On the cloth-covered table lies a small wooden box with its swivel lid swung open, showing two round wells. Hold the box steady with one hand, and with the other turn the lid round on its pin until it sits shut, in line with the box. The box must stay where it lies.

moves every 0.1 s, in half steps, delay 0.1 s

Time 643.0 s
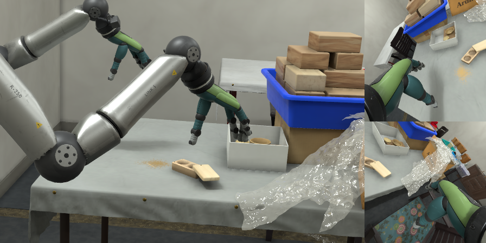C516 R524601573500600500588500547096t515488623i521606624m504606625r487607622l472604602e448596513 L466592689501600500412501453096t515512623i521394624m504394625r487393622l472396602e370587683

hold
Rt507504501i500503499m500501500
Rt537526501i501509496m500509499r500504499
Rt558557487i503525486m500522495r499513495l497504497
Rt552583467i505531479m500539482r497528485l494509493
Rt513590453i505531475m500536479r495531480l490516486
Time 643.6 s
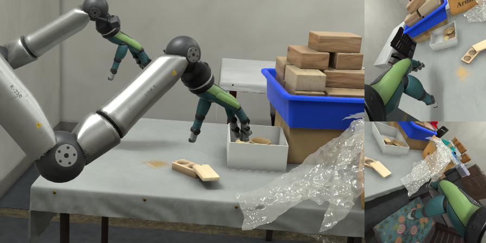C516 R524601573500600500588500547090t550510624i522614621m504616624r487611620l471605602e448596513 L466592689501600500412501453096t515512623i521394624m504394625r487393622l472396602e370587683

Rt487564462m501520487l491516485
Ri501503497m501507493r498509492l494508492
Rt487511495i500499501m500499501r500503497l497503497
Rt494498506i501489511m500476515r501489509l499499500
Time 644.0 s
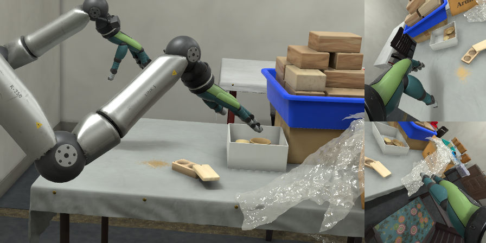C516 R524601573500600500588500547033t564598577i527643597m504649606r483641601l462618591e448596513 L466592689501600500412501453096t515512623i521394624m504394625r487393622l472396602e370587683

Rt490489514i502484513m500419514r503441520l502475513
Rt483482516i503480515m501395475r506401493l511433505
Rt477484512i502481511m501418446r506411452l516422472
Rt482488505i501487506r504452439l513446453
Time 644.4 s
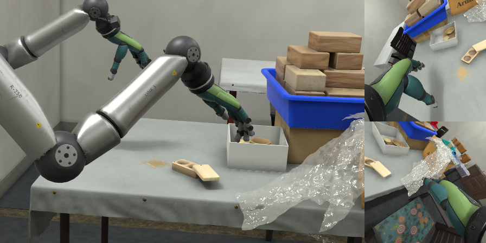C516 R524601573500600500588500548000t551591589i528624615m505573620r486585620l466590606e448596513 L466592689501600500412501453096t515512623i521394624m504394625r487393622l472396602e370587683

Ri500494502l507483458
Rt496497499i500499499m500500493l503500484
Rt500498501i500501499m500501495r500501496l501501494
Rt500499501i500503498l500501497 Lm500502500
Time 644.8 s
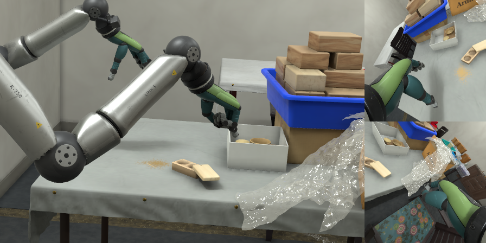C516 R524601573500600500588500548000t533580594i528607624m505539568r490537560l478537558e448596513 L466592689501600500412501453096t515512623i521394624m504394625r487393622l472396602e370587683

Ri500503498m500501497 Li498500500m500519499r500511501l500502501
Rt500499500i501504497 Li496500500m500544485r500542494l502524507
Ri501504497 Li495500500m502556462r502564467l506554496
Ri501504497 Li496500500m502543456r503553448l507562468
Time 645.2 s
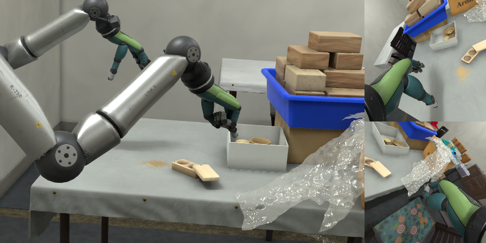C516 R524601573500600500588500548000t533579595i528606624m505540564r490538558l478538555e448596513 L466592689501600500412501453093t515512623i519394624m504414623r487408622l472401605e370587683

Ri500504497 Lm502520467r502525452l504540454
Ri500504497 Lm501505486l502513464
Ri500504497 Lm500501493
Ri501504497 Li500503501m500500495r500500497l501500494
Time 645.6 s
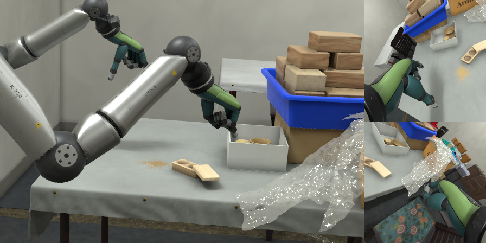C516 R524601573500600500588500548000t533578595i528606624m505540564r490538558l478538555e448596513 L466592689501600500412501452072t515512623i515395624m506457579r490460569l478461566e370587683

R499506515i501504497 L511510491494500498500t500494501i500510501
R500518536502498501500i501504497 L530524481487500494500t500489501
R501532559503498503500i501504497e505496521 L547540468479500488500t500493502i500506501
R501542577505498504500i500504497e512488519 L561554458474500485500t500488502i500510502m500500499r500500499l500499498
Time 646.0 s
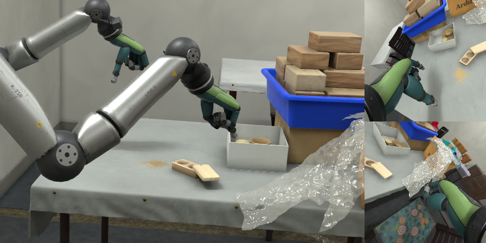C516 R524602575500600500588500548000t533578595i528606624m505540564r490538558l478538555e448596515 L468593687502600497412501452065t515509624i515402625m506457574r490460566l479461561e372589681

R500548585508498503500i500504497e517484519 L567564453470500483500t500498500i500501500m500500501r500500501l500500499
R499552589508498503500i500504497e519482519 L567570453468500483500r500500501
R498556584506498502500i501504497e523476519 L564574455468500483500m500500501r500500501
R500560580506496502500i501504497e518480527 L562578456468500483500
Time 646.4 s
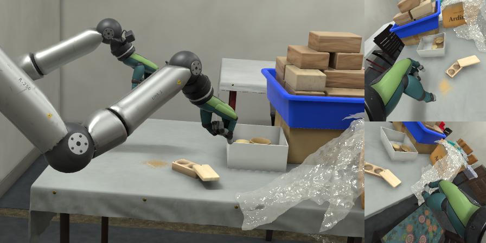C516 R524613594497600504587500549000t533578595i528606624m505540564r490538558l478538555e452592519 L483607676514596474412500453053t515500625i515407626m506457575r490460566l478461559e377596672

R502566575508498503500i501504497e502490543 L559582459469500481500
R499570576508498503500i500504497 L555588462467498480500
R498568567508498503500i500504497 L547586468470498483500
R498564554506498502500i500504497 L539580473474498485500
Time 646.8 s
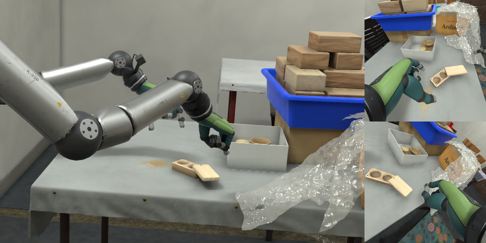C516 R524626611495600508586500551000t533578595i528606624m505540564r490538558l478538555e453589528 L497624667525584452412500453056t515502625i515405625m506457575r490460566l478461559e381601661

R501554540504498501500i501504497 L530564481479498486500
R500544532504498501500i501504497 L522552486484500490500
R500526517i501504497 L511532493491500495500
Ri501504497
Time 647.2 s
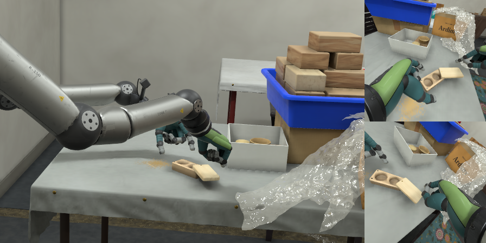C516 R524638621492599511585501553000t533578595i528606624m505540564r490538558l478538555e452588538 L504638661532572439412500453056t515502625i515405625m506457575r490460566l478461559e386603654

Ri500504497
Ri500504497 L500500500
Ri500504497 Li500502500
R500502500i501504497 L503510503498500499500t500494500i500508500
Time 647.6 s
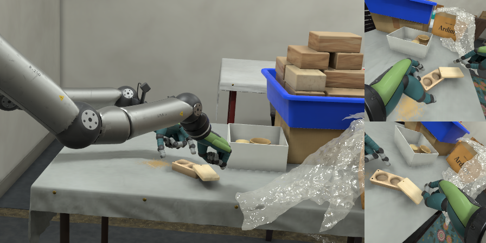C516 R524640622493599512585500553000t533578595i528606624m505540564r490538558l478538555e451588539 L504640661533571438412500453056t515502625i515406625m506457575r490460566l478461559e386603654

R499506502i501504497 L508522507t500489500i500513500
R499512502i501504497 L509532510t500489500i500513500
R502514501i500504497 L506538506t500489500i500513500
R502516501i500504497 L503536503t500490500i500512500
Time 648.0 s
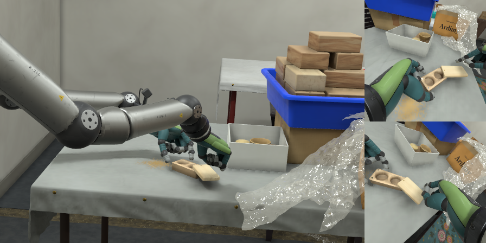C516 R524641622493599512585500553000t533578595i528606624m505540564r490538558l478538555e451588539 L506645662533570437412500453039t515491625i515419625m506457575r490460566l478461559e388602654

R499514502i500504497 L502528501t500490500i500505500
R500514500i501503497 L500516500t500501500i500501500
R500514500 Lt499495499i500505499m500500498r500500499l501499499
R502512501i501502498 Lt499490498i501511498m500500497r500500497l501500497
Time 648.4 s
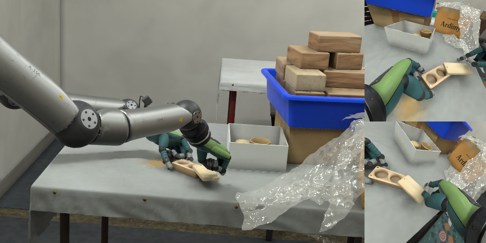C516 R524644622493599512585500553000t533578595i528608623m505540564r490538558l478538555e451588540 L506649663534570437412500453032t516487625i516424625m506457575r490460566l478461559e391601653

R500508500i500502499 L498506499t499486498i501512498m500500497
Lt499485498i501515497m500500497r500500497l501500497
R500502500 Lm500500497r500500497l501499497
Lm500500497
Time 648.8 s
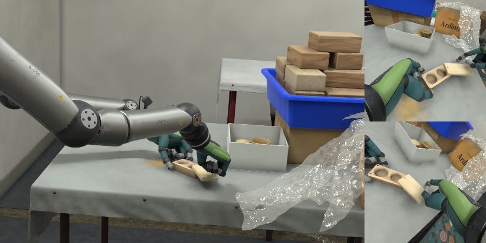C516 R524646622493599512585500553000t533578595i529610621m505540564r490538558l478538555e451588541 L507649663534570438412500453030t516486624i516425625m506457570r490460562l479461556e391601653

Lm500500497r500500497l500500498
Lm500500497r500499497l500500498
R493500495
R480500491 Lm500500497r500499497l500499498
R468502483
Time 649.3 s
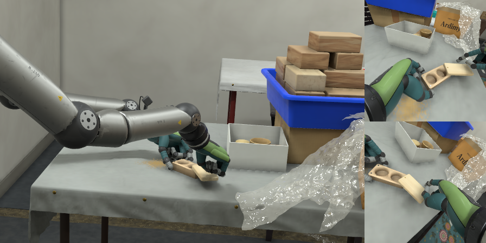C516 R523646622493599512585500553000t533578595i529610621m505540564r490538558l478538555e450588540 L507649663534570438412500453030t516486624i516426625m506456567r490460559l479460553e391601652

R458502479 Lm500500497r500499498
R452500481
R443500487 Lm500499498r500499499l500499499
R438502496
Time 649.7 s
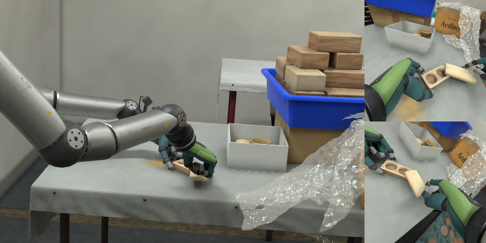C516 R515646618493599512585500552000t533578595i529610621m505540564r490538558l478538555e445596532 L507649663534570437412500453030t516486624i516426625m506456564r490459557l479459552e391601653

R436502508
R440500520 Lr499498499
R445500532
R451500542
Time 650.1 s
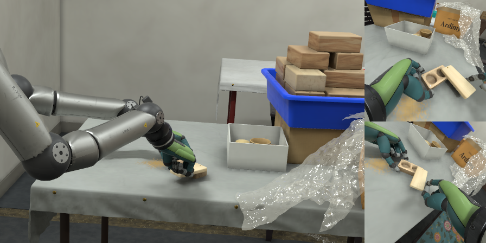C516 R500646620493599512585500552000t533578595i529610621m505540564r490538558l478538555e438601529 L507649663534570437412500453031t516486624i516426625m506455563r490457556l478458551e391601653

R460500550e490500530
R469500553e502490532
R482500551e514482532
R490500547e522476529
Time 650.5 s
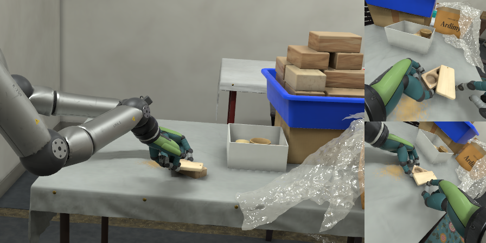C516 R492646631493599512585500553000t533578595i529610621m505540564r490538558l478538555e436602535 L507649663534570438412500453031t516486624i516426625m506455563r490457556l478458551e391601653

R497500539e526474524
R502500532e523476520
R504498525e517480519
R504498518e514484513
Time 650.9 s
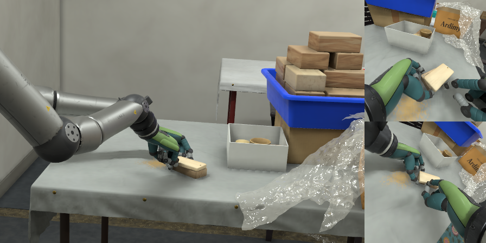C516 R492646639493599512585500552000t533578595i529610621m505540564r490538558l478538555e441596541 L507649663534570438412500453031t516486624i516426625m506455563r490457556l478458551e391601653

R504500512e513486506
Re509492503
R501502503
hold
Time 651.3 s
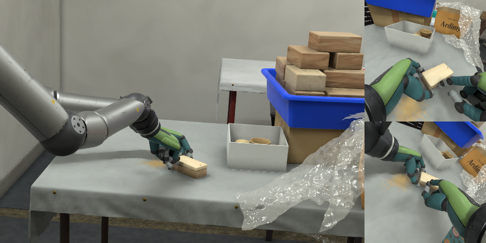C516 R492646641493599512585500553000t533578595i529610621m505540564r490538558l478538555e443593543 L507649663534570438412500453031t516486624i516426625m506455563r490457556l478458551e391601653

hold
L500500500500500500500
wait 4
R498496495 Lt500492499i501508499
R493488491e510498482 Lt500499500i500501500
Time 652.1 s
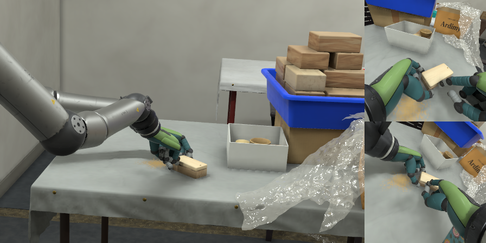C516 R492646641493599512585500553000t533578595i529610621m505540564r490538558l478538555e443593543 L507649663534570437412500453030t515486624i515426625m506455563r490457556l478458551e391601652

R491476489e521492476 Lt500501500i500499500
R491460490e521492476 Lt500502500i500498500
R487442489e516494478 L495498502t500502500i500498500
R484432486 L491490507t500503500i500497500
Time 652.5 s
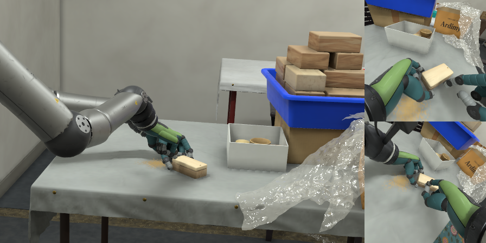C516 R490639639493599512585500553000t533578595i529610621m505540564r490538558l478538555e446593538 L506649663534570437412500453034t516488624i515423625m506455563r490457556l478458551e391601653

R478430478 L485472514t500507500i500491500m500501504r500501502l500501501
R473434474 L480452516t500512500i500486500m500501506r500502506l501502505
R468446470 L470432519t500515500i500482500r500502504l500501504
R467460472 L464426519499500502500t500510500m500500506r501503504l500501503
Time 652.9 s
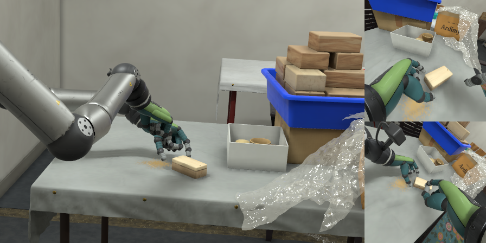C516 R485624634493599512585499552000t533578595i529610621m505540564r490538558l478538555e449592533 L502642666534570438412500452047t515497624i515412625m506457567r490458559l478460554e386602655

R472472476 L462430519i500493500m500500506r500502504l500500502
R481482483 L465442515
R491492490 L478468507r500500502
Lr500500502l501500502
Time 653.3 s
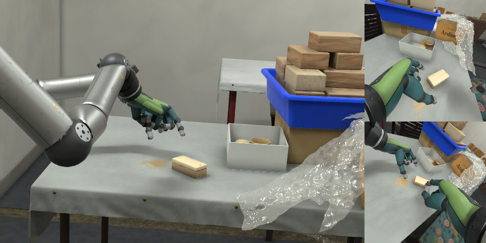C516 R480619629493599512585500553000t533578595i529610621m505540564r490538558l478538555e448594529 L495629669534571438412500452060t515504624i515402625m506457573r490461563l478460556e377603660

hold
hold
Lr500499501l500500502
hold
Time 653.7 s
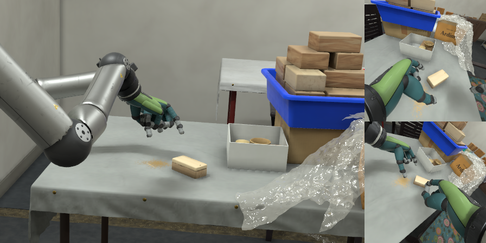C516 R480619629493599512585500553000t533578595i529610621m505540564r490538558l478538555e448594528 L494627669533571438412500452060t515504624i515402625m506457574r490461565l479460558e377603661

hold
hold
Ll500501500
hold
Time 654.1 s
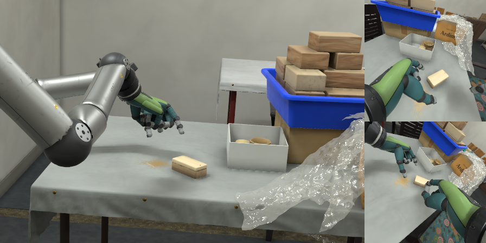C516 R480619629493599512585500553000t533578595i529610621m505540564r490538558l478538555e448594528 L494628669533571438412500453060t515504624i515402625m506457574r490460566l478460559e377603661

done
